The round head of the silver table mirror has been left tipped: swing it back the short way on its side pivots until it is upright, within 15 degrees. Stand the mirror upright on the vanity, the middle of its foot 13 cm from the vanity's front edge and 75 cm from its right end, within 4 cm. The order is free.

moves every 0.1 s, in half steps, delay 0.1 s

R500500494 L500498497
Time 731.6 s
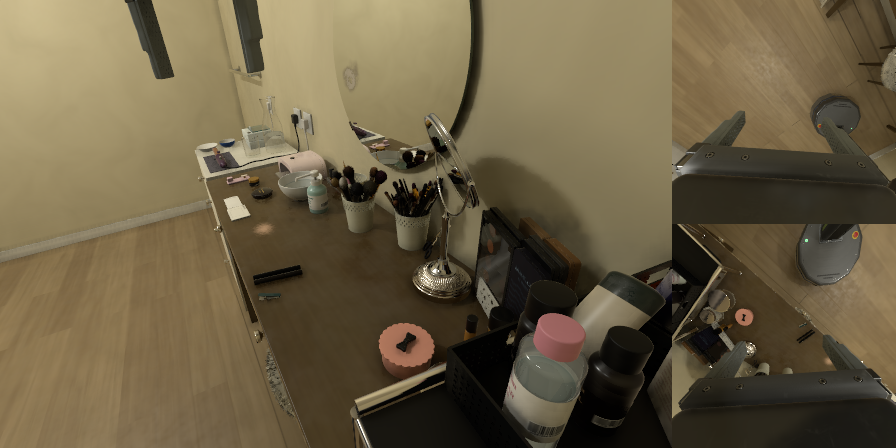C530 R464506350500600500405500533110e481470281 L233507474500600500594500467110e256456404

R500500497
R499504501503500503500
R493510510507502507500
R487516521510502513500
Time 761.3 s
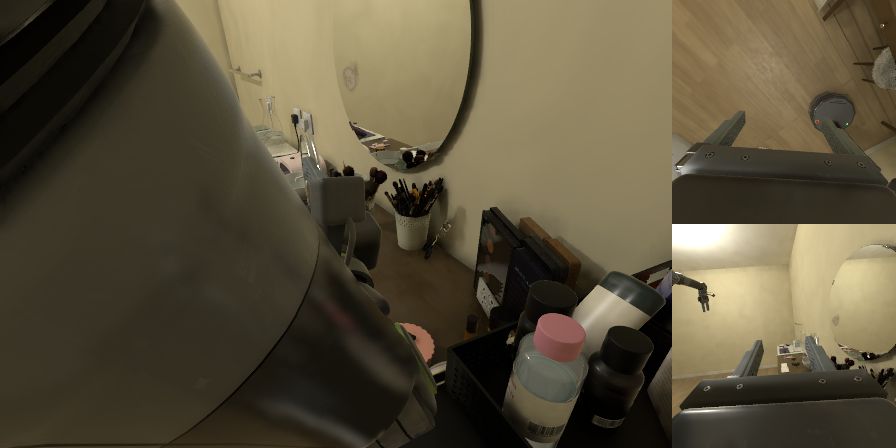C530 R481527330466471590593501536060e476480253 L233481473500600500594500467110e257432404

R487482487511496503500
hold
hold
R499498499
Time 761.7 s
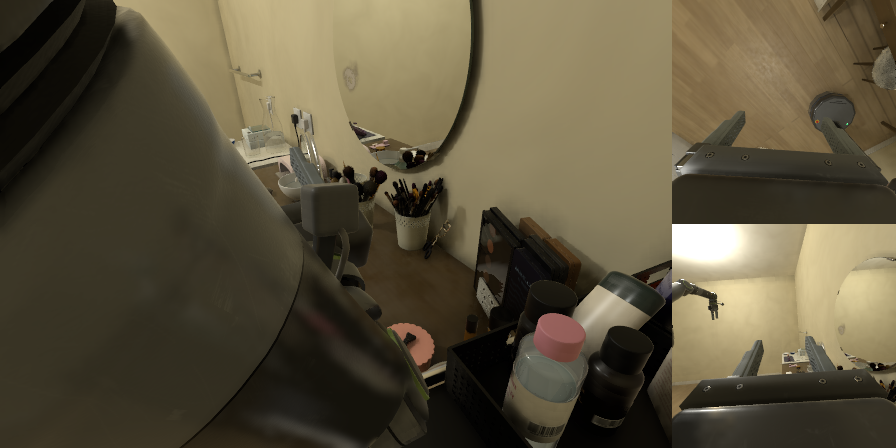C530 R479524328464465587592500538060e475480252 L233481473500600500594500467110e257432404

hold
hold
hold
hold
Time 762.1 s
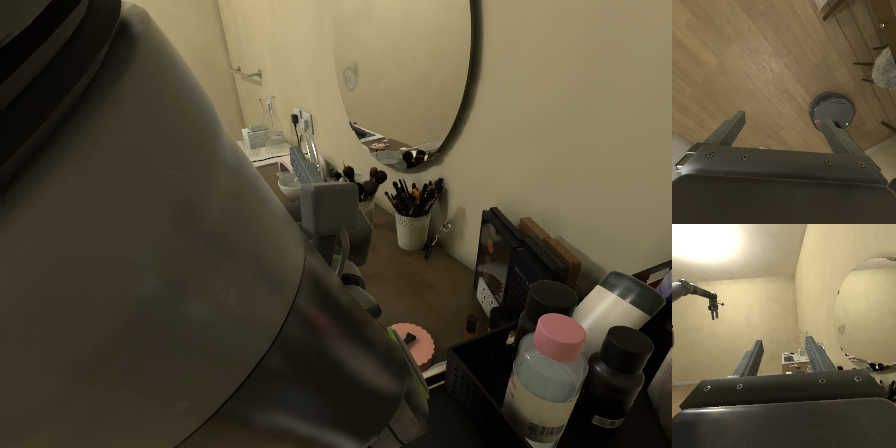C530 R479524328464465587592500538060e476480253 L233481473500600500594500467110e257432404

hold
hold
hold
hold
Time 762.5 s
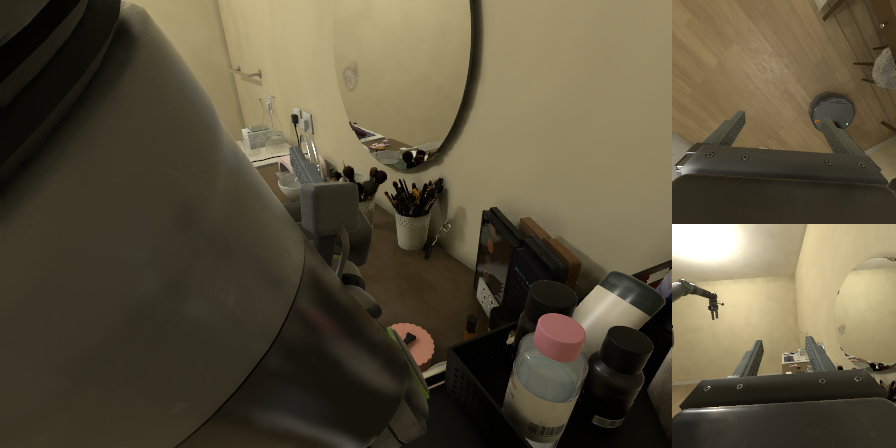C530 R479524328464465587592500538060e476480253 L233481473500600500594500467110e257432404

hold
hold
hold
hold
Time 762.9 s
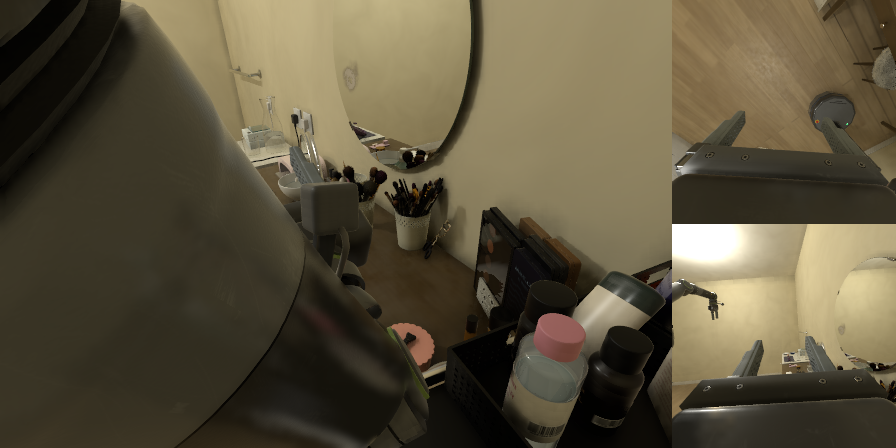C530 R479524328464465587592500538060e476480253 L233481473500600500594500467110e257432404

done
